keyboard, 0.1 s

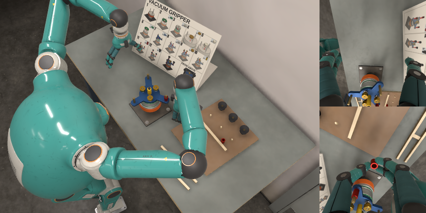R 82 1150 637, 0 100 0, -40 0 -92, 9, tips 0 -13 146, 12 13 146, -12 13 147. L -168 1120 931, -1 100 0, 82 1 57, 126, tips 0 84 140, 12 -83 141, -12 -83 141. Base. Camera 1284, 0 86 51, 100 0 0

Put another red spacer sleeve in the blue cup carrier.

R> a10 r5 w2 e1 x9
